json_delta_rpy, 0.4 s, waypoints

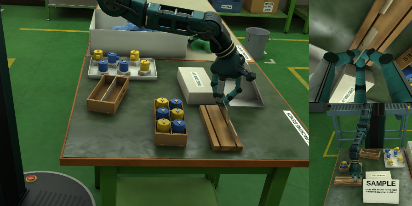R 670 15 55, 0 -1 -100, -98 -21 0, 0, tips 0 -11 152, 6 4 152, -5 3 152. Base. Camera 570 -986 586, -9 87 -49, 99 14 7

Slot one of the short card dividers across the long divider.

{"arm": {"position": {"x": -2.7, "y": -0.7, "z": 68.8}, "rotation": {"roll": 0.0, "pitch": 0.0, "yaw": 0.5}, "grip": 0.05, "thumb": {"thumb_x": 0.0, "thumb_y": 14.5, "thumb_z": -7.8}, "index": {"index_x": -18.5, "index_y": -10.7, "index_z": -13.2}, "middle": {"middle_x": 19.6, "middle_y": -11.8, "middle_z": -14.3}}}
